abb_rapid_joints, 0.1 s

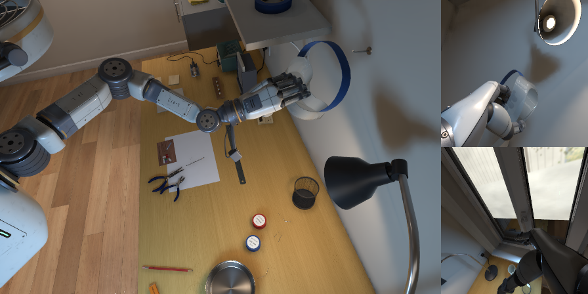R joints 135 33 -63 100 -92 105 -52, 387 -44 742, 44 64 -63, 77 -63 -10, 96, tips 15 -12 123, 21 106 124, 4 106 125, -13 107 122, -28 104 102. L joints 72 94 -90 87 -36 -48 94, 457 666 467, 40 87 -29, -64 3 -77, 39, tips 15 -18 124, 20 -77 125, 4 -68 126, -12 -69 122, -28 -68 109. Torso joints 672. Camera 636 178 934, -43 45 -78, 81 57 -12
T_ROB_R: MoveAbsJ [134.8,33.1,-63.0,99.7,-92.3,105.1,-52.0], vmax, fine, tool0;
T_ROB_R: g_MoveTo 96.0;
T_ROB_R: Set_thumb [14.9,-11.9,123.1];
T_ROB_R: Set_index [21.1,105.6,124.2];
T_ROB_R: Set_middle [3.9,106.2,125.3];
T_ROB_R: Set_ring [-12.6,106.7,121.6];
T_ROB_R: Set_little [-28.2,104.3,102.2];
T_ROB_L: MoveAbsJ [72.3,94.2,-90.5,87.2,-36.3,-47.8,94.4], vmax, fine, tool0;
T_ROB_L: g_MoveTo 39.3;
T_ROB_L: Set_thumb [15.2,-18.4,124.1];
T_ROB_L: Set_index [19.7,-77.5,125.3];
T_ROB_L: Set_middle [3.9,-67.8,125.7];
T_ROB_L: Set_ring [-12.4,-69.2,121.6];
T_ROB_L: Set_little [-27.7,-68.4,109.5];
Set_torso [672.0];

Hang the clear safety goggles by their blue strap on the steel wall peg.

T_ROB_L: MoveAbsJ [71.3,89.8,-91.6,79.5,-42.9,-51.2,111.7], vmax, fine, tool0;
T_ROB_L: g_MoveTo 24.4;
T_ROB_L: Set_thumb [16.0,-61.6,107.1];
T_ROB_L: Set_index [20.2,-52.4,119.4];
T_ROB_L: Set_middle [4.5,-51.1,119.0];
T_ROB_L: Set_ring [-12.5,-62.3,119.7];
T_ROB_L: Set_little [-26.7,-66.8,109.1];
